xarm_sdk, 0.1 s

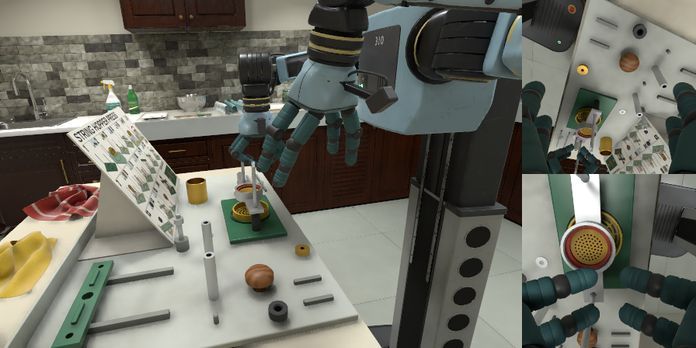R 377 7 151, 0 0 -100, -99 -17 0, 16, tips 18 -16 109, 19 16 109, -19 16 109, -19 -16 109. L 315 280 250, 13 -22 -97, 85 52 0, 112, tips 18 66 131, 19 -66 131, -19 -66 131, -19 66 131. Base. Camera 398 680 377, -3 -94 -34, -100 5 -4
right.set_servo_cartesian([377.4, 6.6, 150.6, -179.9, -0.1, -80.5])
right.set_gripper_position(119)
right.move_thumb(18.5, -16.0, 108.7)
right.move_index(18.6, 15.9, 108.9)
right.move_middle(-18.6, 16.1, 109.2)
right.move_ring(-18.6, -16.0, 109.0)
left.set_servo_cartesian([314.5, 279.6, 250.1, -179.9, 15.1, 121.4])
left.set_gripper_position(850)
left.move_thumb(18.5, 66.2, 131.4)
left.move_index(18.6, -65.9, 131.3)
left.move_middle(-18.6, -65.8, 131.4)
left.move_ring(-18.6, 65.9, 131.0)
base.move(0.0, 0.0, 0.0)

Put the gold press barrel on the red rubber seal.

right.set_servo_cartesian([377.2, 7.0, 160.2, -179.9, -0.2, -81.4])
right.set_gripper_position(134)
right.move_thumb(18.4, -17.0, 108.7)
right.move_index(18.6, 17.9, 108.9)
right.move_middle(-18.6, 17.1, 109.2)
right.move_ring(-18.6, -17.0, 109.0)
left.set_servo_cartesian([314.4, 279.5, 250.2, -180.0, 15.0, 121.3])
left.move_thumb(18.5, 66.1, 131.4)
left.move_index(18.6, -65.1, 131.3)
left.move_middle(-18.6, -65.1, 131.4)
left.move_ring(-18.6, 65.2, 131.1)
base.move(-0.1, 0.0, 0.0)
